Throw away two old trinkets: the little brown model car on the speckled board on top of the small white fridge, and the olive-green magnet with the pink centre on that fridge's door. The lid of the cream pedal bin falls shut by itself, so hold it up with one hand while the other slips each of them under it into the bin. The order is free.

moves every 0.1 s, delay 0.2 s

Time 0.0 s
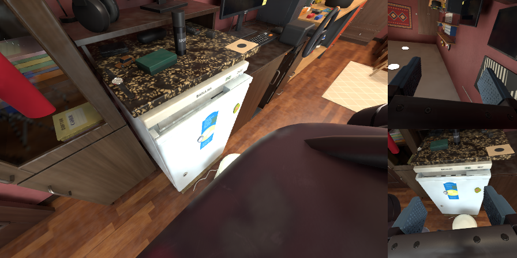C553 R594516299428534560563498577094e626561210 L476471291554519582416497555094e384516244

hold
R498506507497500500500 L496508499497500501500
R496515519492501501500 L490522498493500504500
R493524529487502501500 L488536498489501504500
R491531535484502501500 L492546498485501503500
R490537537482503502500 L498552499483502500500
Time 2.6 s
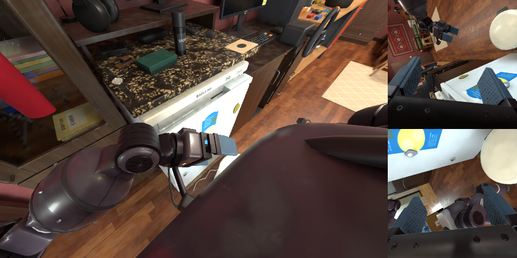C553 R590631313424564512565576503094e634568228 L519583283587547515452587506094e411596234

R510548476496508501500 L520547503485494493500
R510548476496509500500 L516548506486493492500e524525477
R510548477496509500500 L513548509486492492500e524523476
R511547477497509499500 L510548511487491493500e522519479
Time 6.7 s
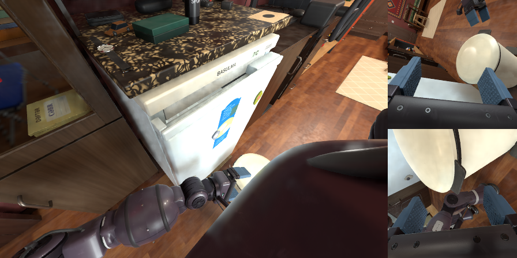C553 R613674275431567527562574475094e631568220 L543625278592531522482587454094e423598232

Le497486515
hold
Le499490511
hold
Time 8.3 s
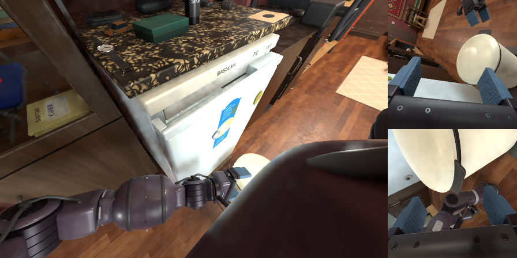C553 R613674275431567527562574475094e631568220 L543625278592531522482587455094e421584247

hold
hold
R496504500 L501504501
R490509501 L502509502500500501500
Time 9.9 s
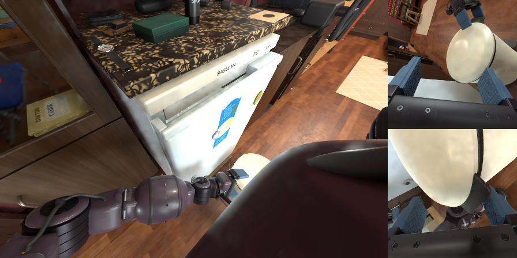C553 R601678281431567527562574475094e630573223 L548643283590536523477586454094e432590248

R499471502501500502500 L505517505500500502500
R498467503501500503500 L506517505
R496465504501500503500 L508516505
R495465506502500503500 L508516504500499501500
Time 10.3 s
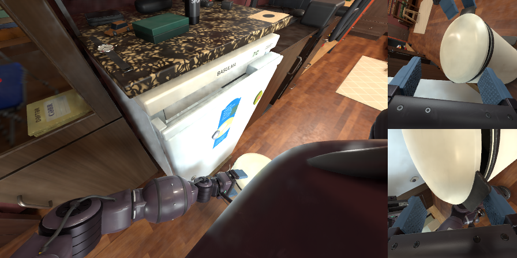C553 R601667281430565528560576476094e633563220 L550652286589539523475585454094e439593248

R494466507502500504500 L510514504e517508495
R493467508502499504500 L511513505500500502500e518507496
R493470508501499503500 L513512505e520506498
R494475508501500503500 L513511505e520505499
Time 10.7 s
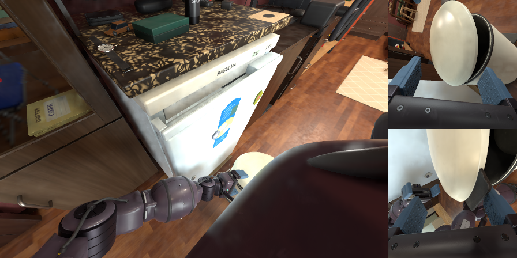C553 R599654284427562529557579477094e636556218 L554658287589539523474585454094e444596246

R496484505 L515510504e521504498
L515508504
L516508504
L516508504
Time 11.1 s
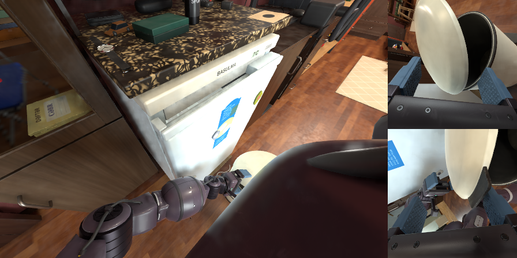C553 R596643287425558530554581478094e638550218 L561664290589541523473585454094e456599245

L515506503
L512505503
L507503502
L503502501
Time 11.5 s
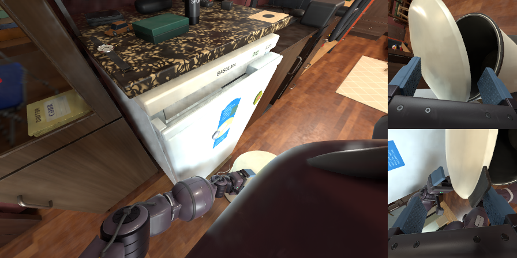C553 R596644287424558530554581478094e638550218 L567666291589540523473585454094e463600244

hold
hold
L499496502498498498500
L499492505496496496500
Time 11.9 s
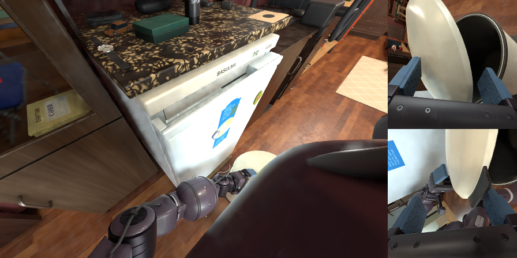C553 R596644287424558530554581478094e638550218 L569667292588541523473585454094e467600244

L498492505496496496500
R501500499 L498493505496496496500
R510500492 L496494504496495496500
R520500484 L496495504496495496500
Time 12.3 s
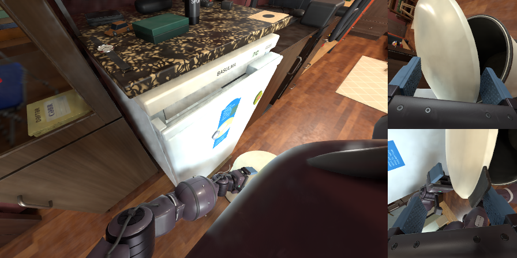C553 R596644287424558530554581478094e638550218 L568665294589538525479584450094e465600244

R526499479503500499500 L496496504496495496500
R527498479506500497500 L497495504496495496500
R522493491511499495500 L496495504496495496500
R513487506515498494500 L496495504496495496500
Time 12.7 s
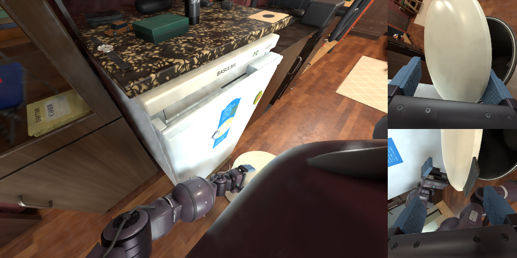C553 R604643281425558531554581480094e636548213 L567663295589534529488581443094e463602241

R503480522517497494500 L496496505496495497500
R496474534517498494500 L496496505496495497500
R491474538517498494500 L496496505496494497500
R489476536517498494500 L495496505496494496500
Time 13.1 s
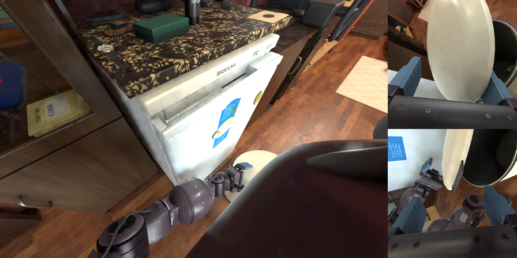C553 R610636285429556542562578501094e631548206 L565661297589531535498577437094e461604239

R488479535517498494500 L495497504496495496500
R487480534518498495500 L496497504496495497500
R486481533518498495500 L496497505495495497500
R486481533517499495500 L495497505495495497500
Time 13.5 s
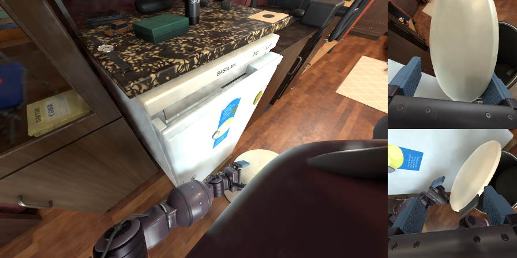C553 R604626301432550553568569523094e630553206 L562659299587529540507573432094e459606236

R486482532517499494500 L495497505496495497500
R486483531518499494500 L495497504496495498500
R485483530518498495500 L495497505495494498500
R486483530517498495500 L495498505495494497500
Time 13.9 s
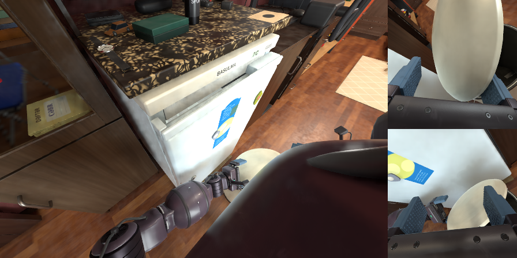C553 R599619314434541563572557539094e628559208 L561658301585528544514568429094e459606235

R486483530517499494500 L495498504495495497500
R485484530517499494500 L495498505495495498500
R485484529517498494500 L495498505495495498500
R485483529518498494500 L495498504495495498500
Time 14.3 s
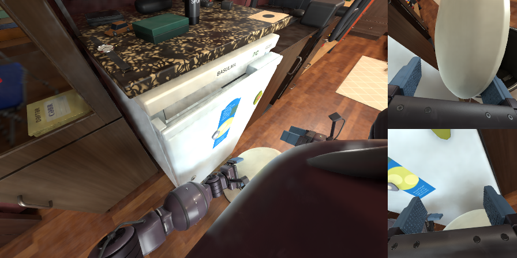C553 R592611329435528571575535555094e624573214 L558657303582528549524561425094e457608233

R485484529518499495500 L495498504495495498500
R485484529517499495500 L495499505495495498500
R485485528517499494500 L495499505495495498500
R486485527516498494500 L494499505495495498500
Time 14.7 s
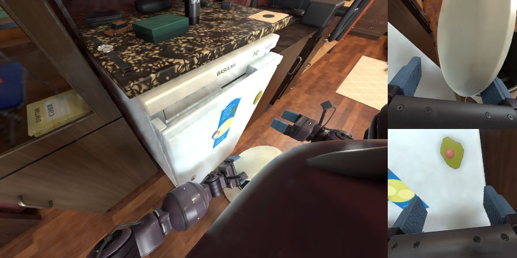C553 R586604340435515574576516563094e621582220 L556656305580530553530556423094e456608232

R488488522514499496500 L495499504495495498500
R491491517511499497500 L496499504496495499500
R495495509 L497499502
R498498503502500499500 L499500501499499500500
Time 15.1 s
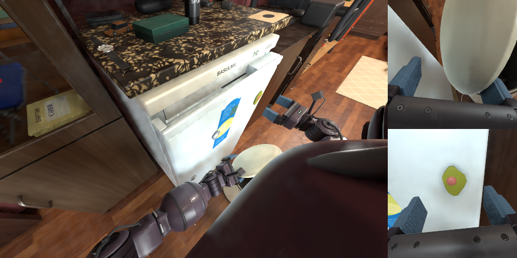C553 R580598351434503575575494566094e616593230 L554656307577532556538548421094e455609231

hold
R500500500
R500501501500500500477
R496506506
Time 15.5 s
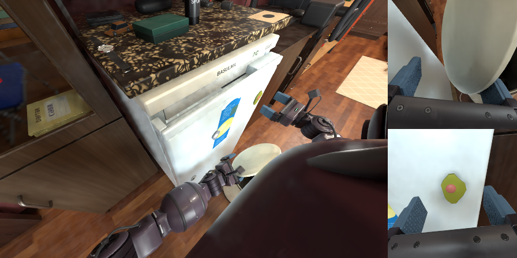C553 R578597354433500575574489566094e615595233 L553655307575533557540547421094e455609231

R492511512501500499500
R489511517
R487508518500500499500
R488504515500500499500
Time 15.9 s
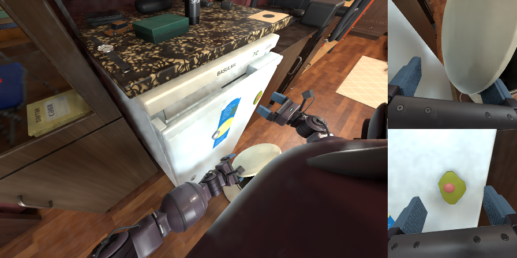C553 R576600357433500574574487566089e614597236 L553655307575533557540547421094e455609231

R491501511
R494500507
R496500504
hold
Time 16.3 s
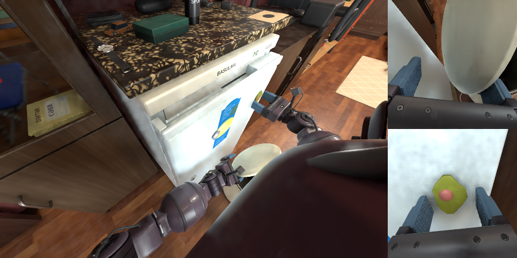C553 R571601364433500574574486566071e613600243 L553656307575533557540547421094e455609231

R499500501
hold
hold
R499500501500500500468
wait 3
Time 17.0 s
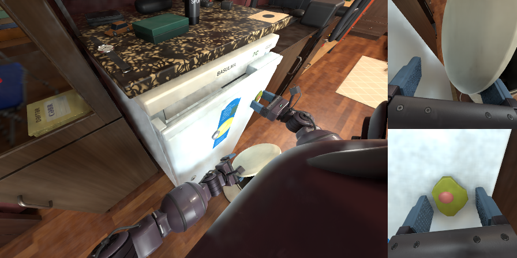C553 R570601364433500574574487566071e614600244 L553656307575533557540547421094e455609231

hold
hold
hold
hold
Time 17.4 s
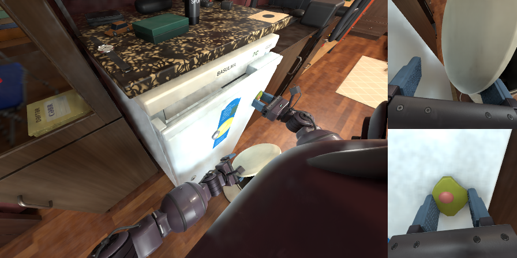C553 R571601364433500574574486566049e614599244 L553656307575533557540547421094e455609231

R499501501
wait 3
Re503498501
Re509493502
Re513490503
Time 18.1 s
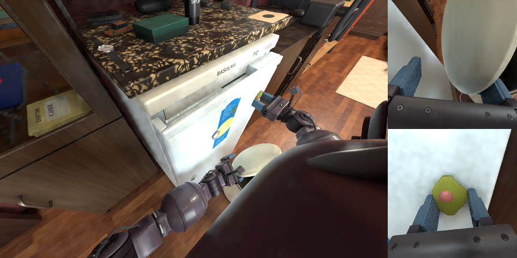C553 R570601364433500574574487566049e614599244 L553656307575533557540547421094e455609231

R504500495500501500500
R511501488
R522503479496504499500
R530507473492509498500e512476465
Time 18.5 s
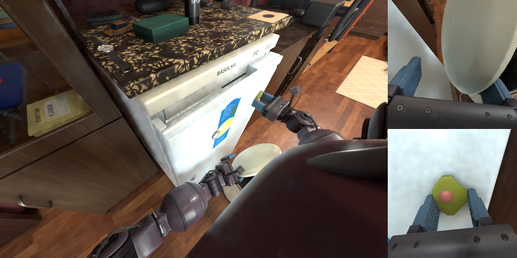C553 R571601363433500575574487566049e617596243 L553655307575533557540547421094e455609230

R535511470490512498500e513471461
R538515470489513497500
R539518470489514497500
R539520470489515497500
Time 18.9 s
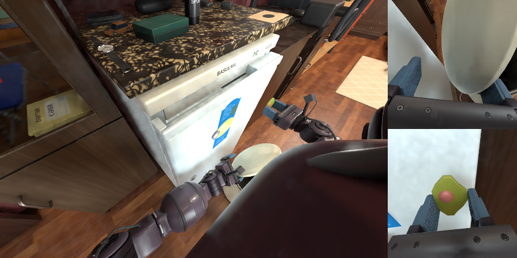C553 R583604352443510581581491558049e621588229 L553655307575533557540547421094e455609231

R539523470489515496500
R538524469489514496500
R536527468489514497500
R534530468489515497500
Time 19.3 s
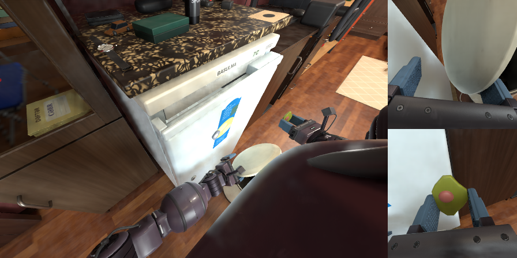C553 R601613339463527589591494540049e623575215 L553655307575533557540547421094e455609231

R530534468489515497500
R524538468489515498500
R514542470488515499500
R504546472487514500500
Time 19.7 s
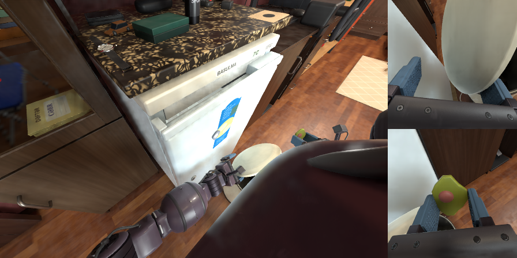C553 R617628323487544589598495517049e624565206 L553655307575533557540547421094e455609231

R494548476487513501500e517495519
R486548479486512502500e516502525
R478548483485512502500
R474547485485512502500
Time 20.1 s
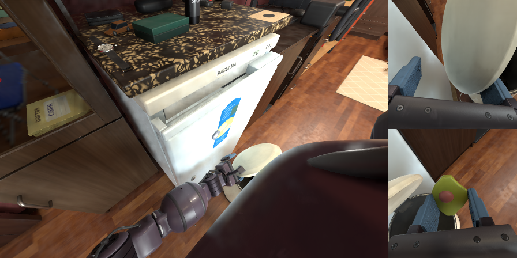C553 R618646312503558581600496499049e628562210 L553655307575533557540547421094e455609231

R471545487485512502500
R470544488486511501500
R470543489489509500500e484536517
R469541491493506500500e476537507
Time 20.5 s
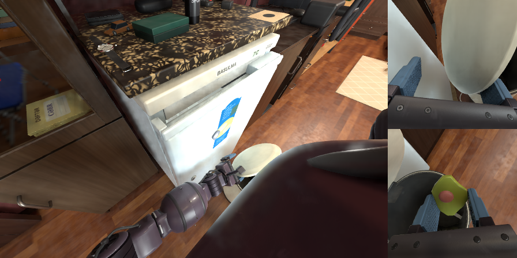C553 R606668304516576563598496480049e631573225 L553655307575533557540547421094e455609231

R473535492
R479527494
R487516497
R495506499
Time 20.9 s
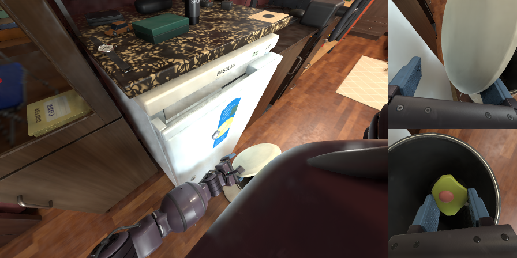C553 R594685300521581555596494473049e621587227 L553656307575533557540547421094e455609231

hold
hold
R500499500500500500517
hold
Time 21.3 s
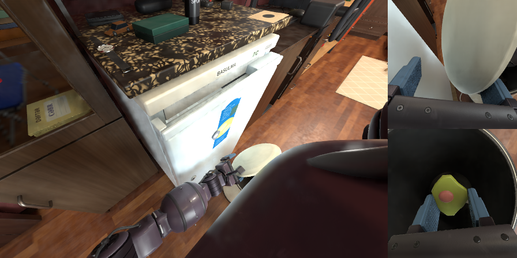C553 R592688300520581555596494473049e619588227 L553656307575533557540547421094e455609231

R500500500
hold
hold
hold
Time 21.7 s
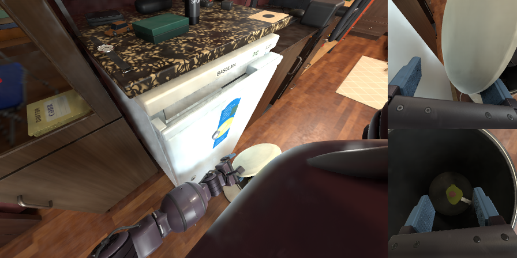C553 R592688300520581555596494473066e619588227 L553656307575533557540547421094e455609231

hold
R510487503500500500528
R521473506
R530462509500501500500
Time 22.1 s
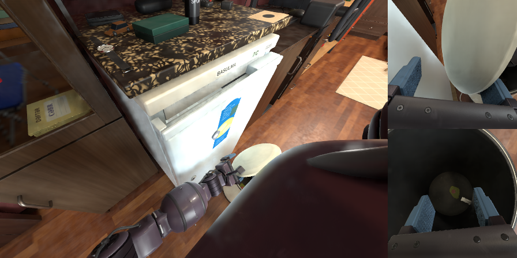C553 R592687300520581555596494473066e619588227 L553655307575533557540547421094e455609231

R535457511
R538455512499501500500e531456506
R538454513499502499500e529454508
R538454516499504499500e526454514
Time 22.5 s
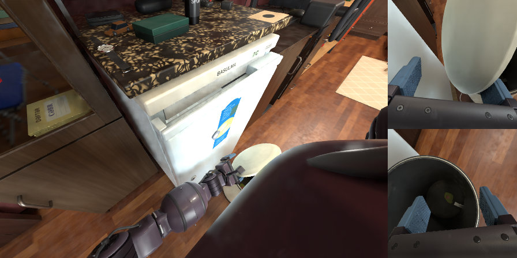C553 R608668305521581554596494472094e634570229 L553656307575533557540547421094e455609231

R539456518499505498500
R537456521498507498500
R535456524498509498500
R529455527498512498500
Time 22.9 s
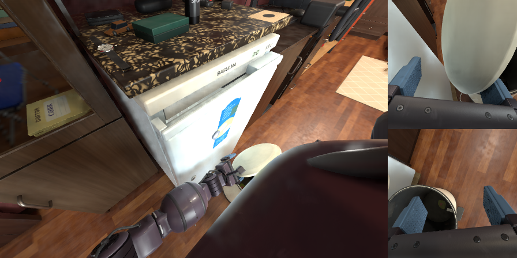C553 R623650311527582551594491466094e643554234 L553655307575533557540547421094e455609231

R521453529498515499500e511465527
R509451529499518502500e507471525
R498450528500520505500e505474523
R487450525500519508500e503477520
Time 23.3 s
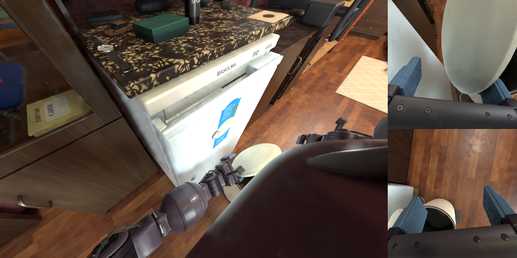C553 R634627325538583541583490445094e650533249 L553656307575533557540547421094e455609231

R479450521501518509500e502481515
R474450518501518510500e501487513
R471450516502518511500
R468451515502517512500
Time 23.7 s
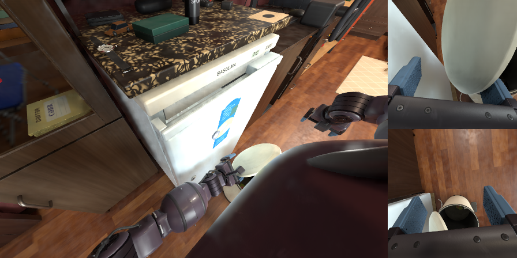C553 R626604335537588531564500423094e651524256 L553655307575533557540547421094e455609231

R466451513502515513500
R464452512502515513500
R462453511502515513500
R461454510502514513500
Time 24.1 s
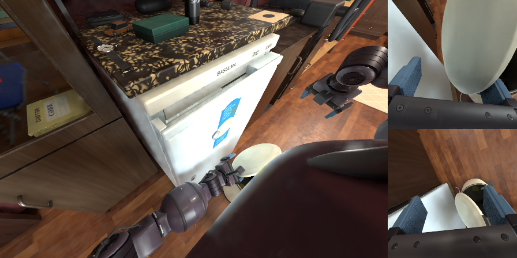C553 R611583341527593526542513410094e651521262 L553655307575533557540547421094e455609231

R460455509502514514500e497505526
R457456509501513514500
R456458509501513514500
R454459509501513514500
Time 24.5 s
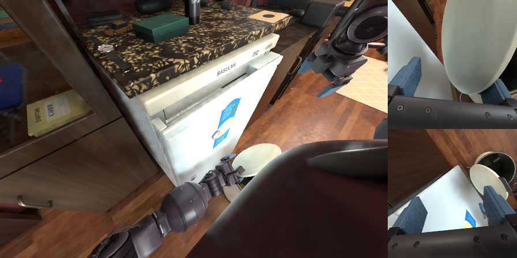C553 R595565344514596524522521405094e651521270 L553655307575533557540547421094e455609231

R453460508500513514500
R451461508500512514500
R450462508500512514500
R449464508500512514500
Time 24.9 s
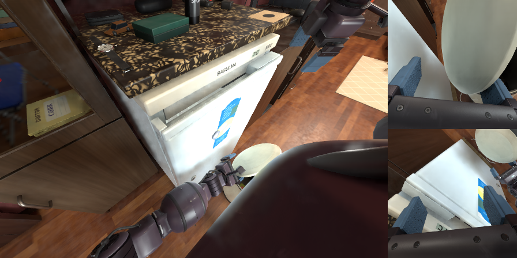C553 R572544347497597524496523403094e645519292 L553655307575533557540547421094e455609230

R447467507500511513500
R445469507500511513500
R444470506500510513500
R443473506499510512500
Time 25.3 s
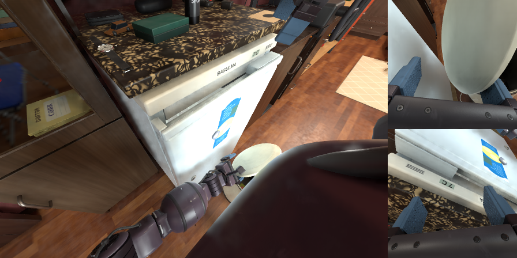C553 R552531350485596525477521405094e638515307 L553655307575533557540547421094e455609231

R442476506499510511500
R441480506499509511500
R440482505500508511500
R439486504500508510500
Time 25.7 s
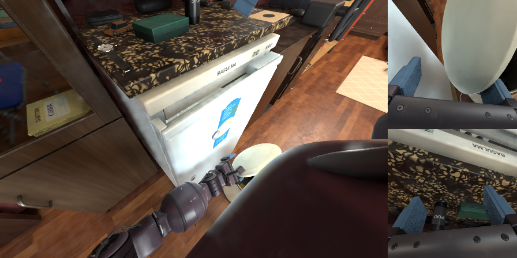C553 R523518353471592527458513410094e617507330 L553655307575533557540547421094e455609230

R438490505499508509500
R438493505499507508500
R438497505500507508500
R439501505500506507500
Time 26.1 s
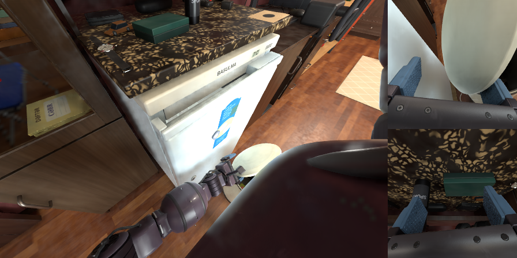C553 R496513354462588530446506416094e595501342 L553655307575533557540547421094e455609230

R439504505500505505500e447496516
R440509504500505504500
R442513504500504503500
R451513504501502502500
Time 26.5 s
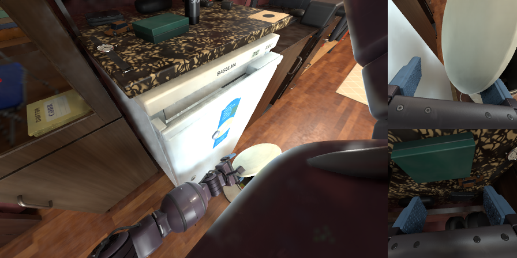C553 R472514356459585532440501420094e578498347 L553655307575533557540547421094e455609231

R462512503501501501500
R480508503
R494503502
hold
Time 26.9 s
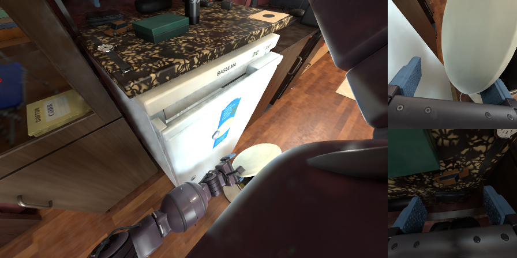C553 R452520356458584534437500422094e557498349 L553655307575533557540547421094e455609231

hold
hold
hold
R501501501
hold
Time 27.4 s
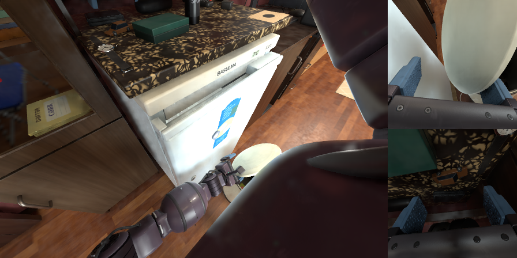C553 R452520357458584534437500422094e556498349 L553655307575533557540547421094e455609231

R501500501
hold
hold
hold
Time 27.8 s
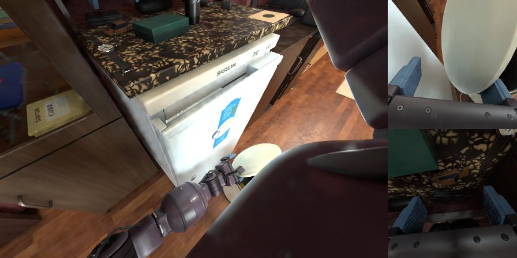C553 R452520357458584534437500422094e557498349 L553655307575533557540547421094e455609231

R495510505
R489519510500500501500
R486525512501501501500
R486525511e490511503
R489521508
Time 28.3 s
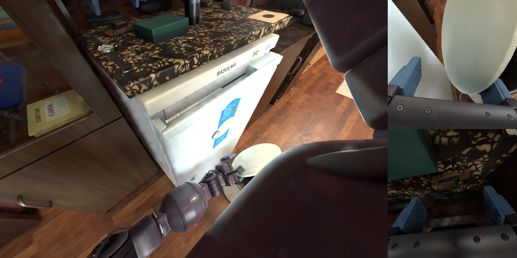C553 R449526360457583535437500423094e554500349 L553655307575533557540547421094e455609231

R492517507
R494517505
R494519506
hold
